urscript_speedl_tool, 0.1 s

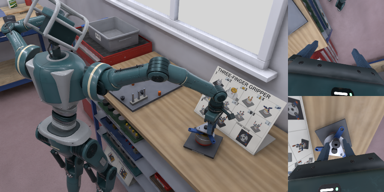R 318 888 922, 1 100 0, -61 0 -80, 42. L -494 736 1478, 0 100 0, -100 0 4, 110. Base. Camera 1023, -1 60 80, 100 1 0

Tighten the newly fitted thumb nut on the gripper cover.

speedl(in_tool([0.000, 0.000, 0.000, 0.00, 0.00, -1.19]), a=5) # right
rq_move(158) # right
speedl(in_tool([0.000, 0.000, 0.000, 0.00, 0.00, 0.00]), a=5) # left
rq_move(0) # left
set_base([0.000, 0.000, 0.00])
